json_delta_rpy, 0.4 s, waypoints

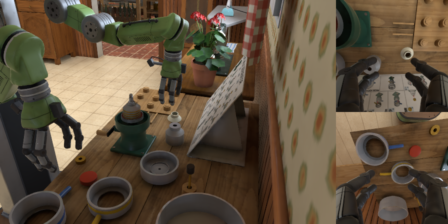R 475 -267 173, 18 1 -98, -6 100 0, 72, tips 18 -44 147, 18 44 147, -18 44 147, -18 -44 147. L 545 206 138, -7 6 -100, -15 99 7, 72, tips 19 47 147, 18 -40 147, -18 -37 147, -18 39 147. Base. Camera 924 -623 574, -37 79 -48, 90 43 1

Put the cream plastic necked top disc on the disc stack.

{"right": {"position": {"x": 0.6, "y": 0.4, "z": 0.1}, "rotation": {"roll": -0.1, "pitch": 0.0, "yaw": 0.0}, "thumb": {"thumb_x": 0.0, "thumb_y": -0.2, "thumb_z": 0.0}, "index": {"index_x": 0.0, "index_y": -0.1, "index_z": 0.4}, "middle": {"middle_x": 0.0, "middle_y": -0.1, "middle_z": 0.4}, "ring": {"ring_x": 0.0, "ring_y": -0.3, "ring_z": 0.3}}, "left": {"position": {"x": -8.5, "y": 63.4, "z": -69.3}, "rotation": {"roll": 0.5, "pitch": -0.3, "yaw": 0.0}, "grip": 0.34, "thumb": {"thumb_x": 0.0, "thumb_y": -17.6, "thumb_z": 0.0}, "index": {"index_x": 0.0, "index_y": 12.4, "index_z": 0.0}, "middle": {"middle_x": 0.0, "middle_y": 11.9, "middle_z": 0.1}, "ring": {"ring_x": 0.0, "ring_y": -12.1, "ring_z": 0.0}}, "base": {"forward": 0.0, "left": 0.3, "turn_left": 0.0}}
